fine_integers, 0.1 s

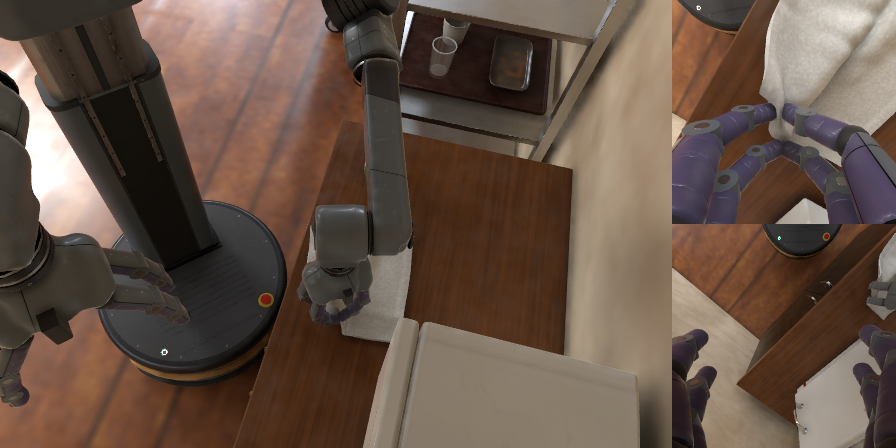R 561 -139 444, 0 0 -100, 0 100 0, 151, tips 22 -87 176, 22 87 176, -22 87 176, -22 -87 176. L 530 188 66, 1 0 -100, 16 99 0, 1, tips 23 4 176, 22 -16 175, -22 -7 176, -22 5 175. Camera 856 -35 1024, -43 28 -86, 51 86 3
56068,-13941,44414,-1,-31415,8,15130,2211,-8741,17600,2211,8721,17606,-2211,8721,17606,-2211,-8721,17606,53048,18845,6628,2468,31242,11,111,2265,435,17563,2211,-1596,17529,-2211,-738,17639,-2211,503,17524

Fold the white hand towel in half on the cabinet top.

56041,-13954,44399,-1,-31416,5,15130,2211,-8739,17601,2211,8718,17607,-2211,8718,17607,-2211,-8718,17607,53766,19343,7778,4928,31027,17,0,2216,-1756,16311,2211,1556,15875,-2211,2555,15640,-2211,-2483,15782
